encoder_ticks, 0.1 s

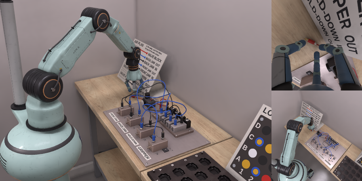R joints -16 46 86 -3 38 89, 569 162 41, 9 1 -100, 33 -94 2, 33, tips 0 -43 147, 13 8 146, -13 8 147. Torso joints 318. Camera -279 -1015 755, 53 73 -44, 81 -59 -2
1866,2576,3031,2013,2482,3060,33,0,-43,147,13,8,146,-13,8,147,318

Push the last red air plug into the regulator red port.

1867,2595,3024,2013,2469,3056,33,0,-43,147,13,7,146,-13,8,147,318
